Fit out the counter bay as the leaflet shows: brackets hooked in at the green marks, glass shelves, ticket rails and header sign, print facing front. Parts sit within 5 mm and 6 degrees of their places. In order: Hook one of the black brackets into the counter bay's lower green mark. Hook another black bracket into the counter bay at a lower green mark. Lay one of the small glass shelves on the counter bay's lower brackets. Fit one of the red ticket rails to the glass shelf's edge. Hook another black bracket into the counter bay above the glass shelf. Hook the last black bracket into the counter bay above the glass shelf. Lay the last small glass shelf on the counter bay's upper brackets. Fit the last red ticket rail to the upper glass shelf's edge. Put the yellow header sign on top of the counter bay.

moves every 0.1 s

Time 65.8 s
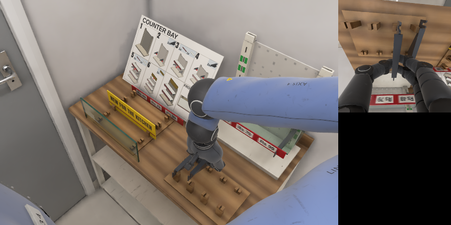C549 R531703379515595526424494565000t500490676i515509678m485510677e597566309

R531465506501500500500e511479463
R538465506e512479458
R540463505
R539464505
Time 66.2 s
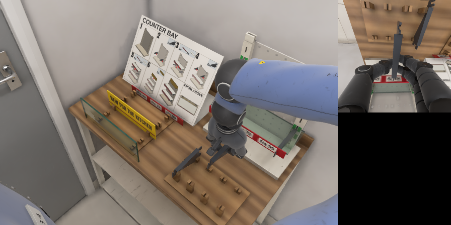C549 R546689382515595527424493565000t500490676i515509678m485510677e602557293

R539465505
R542465506e506487464
R543465507e505487466
R542464506501500499500e503488469
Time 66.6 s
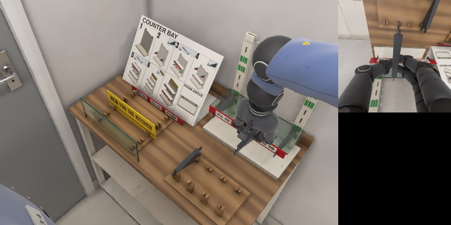C549 R564675385515595527424493565000t500490676i515509678m485510677e605550278

R539464506e502489473
R537466505e502492476
R536470506e501494481
R534474506e501495484
